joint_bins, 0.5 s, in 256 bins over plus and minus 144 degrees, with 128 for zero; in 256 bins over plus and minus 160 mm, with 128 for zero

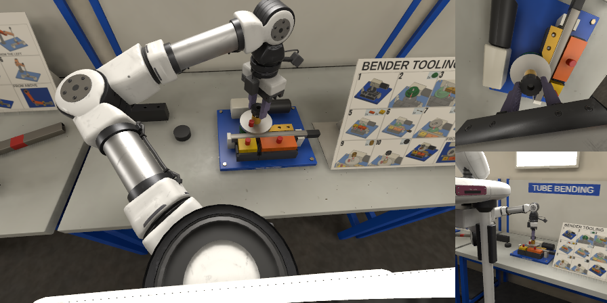R joints -42 98 74 116 75 101 164, 642 -119 124, -1 0 -100, -87 -50 1, 39. Torso joints 534. Base. Head -4 56. Camera 240 -5 513, 56 -4 -83, -7 -100 0

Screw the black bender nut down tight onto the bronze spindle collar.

128 128 128 128 128 128 129 116 128 128 128 128 128 128
